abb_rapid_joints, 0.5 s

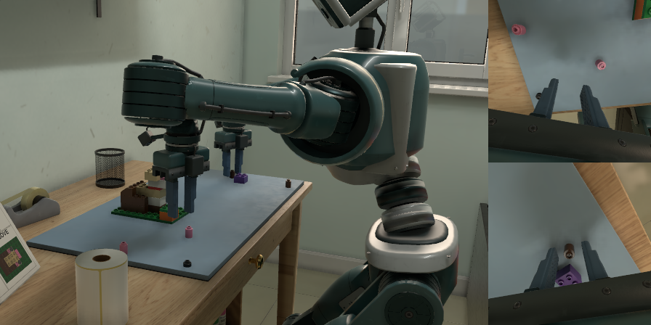R joints 87 69 -100 102 -93 78 -121, 435 -362 32, 0 0 -100, -42 -91 0, 36. L joints 104 55 -108 132 -89 80 -125, 334 191 94, 0 0 -100, -34 -94 0, 34. Torso joints 299. Base. Camera -134 1160 449, 32 -92 -23, -94 -34 4
T_ROB_R: MoveAbsJ [87.2,68.6,-99.8,102.2,-93.4,78.1,-121.2], vmax, fine, tool0;
T_ROB_R: g_MoveTo 35.9;
T_ROB_L: MoveAbsJ [104.0,55.0,-108.1,131.9,-88.6,79.8,-124.6], vmax, fine, tool0;
T_ROB_L: g_MoveTo 34.0;
Set_torso [298.8];
Set_base [0.0,0.0,0.0];

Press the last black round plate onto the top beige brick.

T_ROB_R: MoveAbsJ [87.2,68.6,-99.8,102.2,-93.4,78.3,-121.2], vmax, fine, tool0;
T_ROB_L: MoveAbsJ [104.3,72.2,-115.1,140.5,-96.2,79.3,-151.5], vmax, fine, tool0;
Set_torso [297.7];
Set_base [-0.1,0.0,0.0];
